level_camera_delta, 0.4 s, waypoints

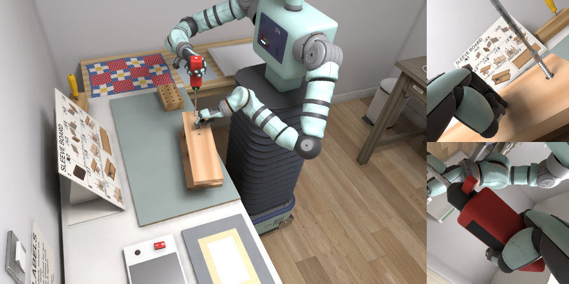R -38 652 991, -14 8 -99, 99 -6 -14, 5, tips 14 32 101, 17 54 102, 4 45 97. L -12 861 949, -38 93 -3, 87 37 33, 0, tips 18 -37 68, 14 -43 105, 5 -37 62. Base. Camera 1867, 3 70 71, 100 -5 0

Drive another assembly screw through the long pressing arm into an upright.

R498504499501500500495t502524488i499482494m500497498 L498511498500500498500t500500500i499495501m500500500 B500500500
